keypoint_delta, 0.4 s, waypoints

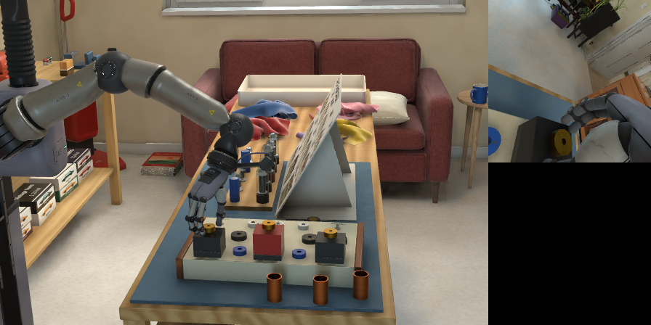R -87 607 1430, -2 100 0, -67 -1 -74, 42, tips 12 12 104, 20 67 105, 5 66 105, -9 34 55. Base. Camera 718, -1 31 95, 100 3 0

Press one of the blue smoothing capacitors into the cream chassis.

R491472519494499500509500499t500500500i501501500m500500500r500500500 B500500500
